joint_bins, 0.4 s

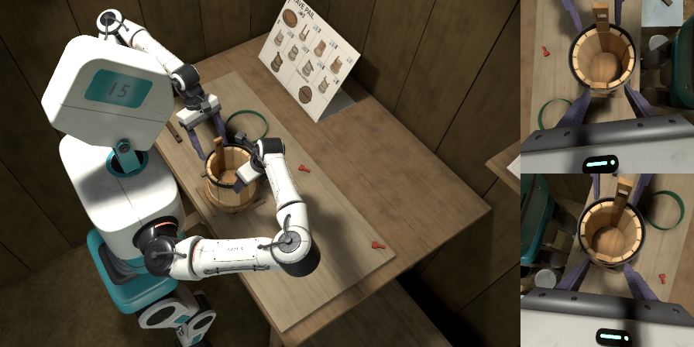R joints 121 40 -111 117 -58 63 -32, 369 -65 157, -6 34 -94, 99 17 0, 81. L joints 118 52 -105 131 -70 65 -4, 340 101 155, 6 -34 -94, -98 -18 1, 81. Torso joints 380. Base. Camera 2 -705 1299, 30 47 -83, 84 -54 0

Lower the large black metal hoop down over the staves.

120 126 115 132 114 111 129 160 114 127 117 132 105 115 133 160 128 128 128 128
